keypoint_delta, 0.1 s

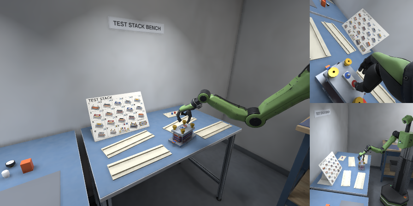R 198 422 862, 1 100 9, -86 -4 51, 35, tips 15 22 124, 24 72 125, 7 72 125, -10 40 66. Base. Camera 559, 0 32 95, 100 -1 0

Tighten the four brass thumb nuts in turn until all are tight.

R503513520517492542518495525t500500500i500501500m500500500r500500500 B500500500
